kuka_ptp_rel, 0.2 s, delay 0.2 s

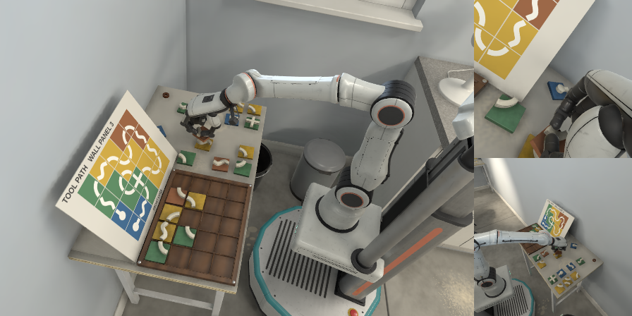R joints 4 0 111 7 35 -33, 642 12 60, 6 0 -100, 99 16 6, 0, tips 25 51 154, 26 80 156, 9 64 89, -14 60 80, -31 59 73. Torso joints 281. Base. Camera 312 756 930, 14 -62 -77, -93 -35 11

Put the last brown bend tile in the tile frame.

PTP_REL {A1 0.72, A2 2.65, A3 -3.01, A4 5.45, A5 8.99, A6 -18.93}
